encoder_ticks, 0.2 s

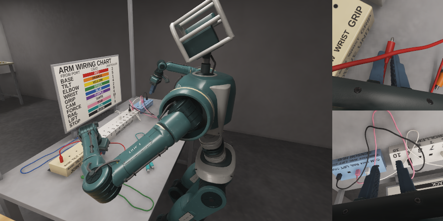R joints 68 83 -57 112 82 -84 28, 445 -410 213, 34 0 -94, 0 100 0, 30. L joints 47 47 -58 101 76 -65 148, 483 139 44, 19 -49 -85, -96 -27 -5, 13. Torso joints 402. Base. Camera -63 753 598, 30 -87 -39, -94 -33 3
2823,2989,1402,3323,2985,1094,2371,30,2581,2579,1391,3202,2910,1312,3729,13,402,0,0,2048

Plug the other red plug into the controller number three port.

2823,2989,1402,3323,2985,1094,2371,30,2614,2577,1380,3268,2852,1285,3727,0,402,0,0,2048
